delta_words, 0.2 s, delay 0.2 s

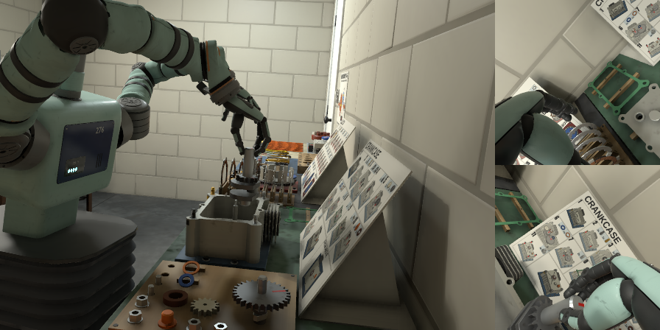R 10 137 913, 2 100 -2, 99 -2 12, 12, tips 13 28 104, 21 50 105, 4 55 106. L -16 110 1353, 0 100 0, -99 0 12, 81, tips 13 10 103, 18 -89 104, 3 -90 105. Camera 1241, 1 18 98, 100 -6 0

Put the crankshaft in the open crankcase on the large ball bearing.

R left 17 up 3 away 62 cw 27 tipright 1 close 12t503523489i497488495m500487493 L right 0
